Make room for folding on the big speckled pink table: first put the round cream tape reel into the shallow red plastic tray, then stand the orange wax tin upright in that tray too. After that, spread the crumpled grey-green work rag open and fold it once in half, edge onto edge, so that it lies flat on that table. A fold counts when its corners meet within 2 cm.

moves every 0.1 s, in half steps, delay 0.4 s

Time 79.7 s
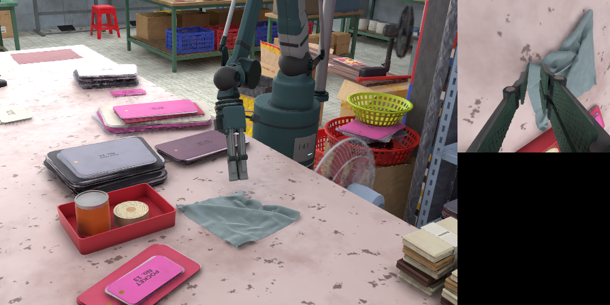C524 R509673600513590459527457414024e542482703

R503518493
R502514494
R501508496
hold
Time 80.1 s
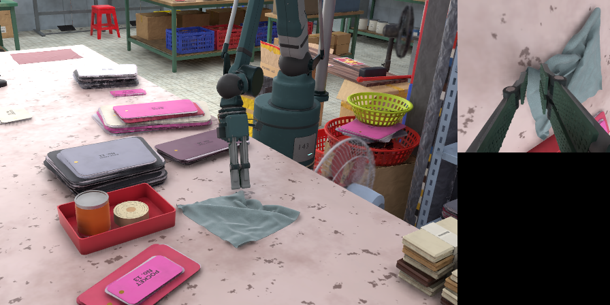C524 R511679597512591461527459413024e540485696

hold
hold
R500500500500500500490
R500500500500500500490
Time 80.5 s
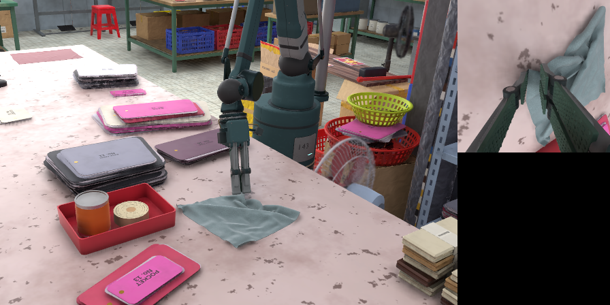C524 R511682596512591461527459413024e539486694

R500500500500500500490
hold
R500500500500500500493
R500500500500500500493
R500500500500500500495
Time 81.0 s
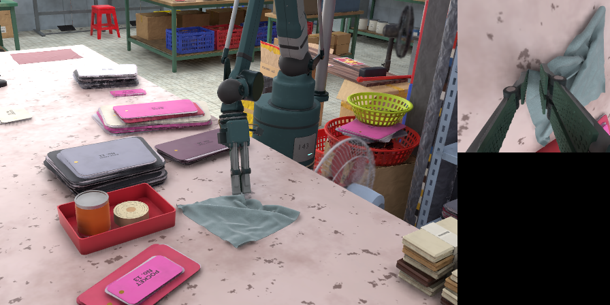C524 R511682596512591461527459413014e539486694

hold
hold
hold
hold
hold
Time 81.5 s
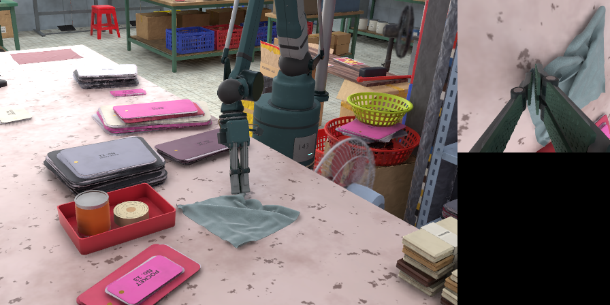C524 R511682596512591461527459413004e539486694

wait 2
R499494504500500500510
R498486506500500500518
R497480507
R496480509500500500530
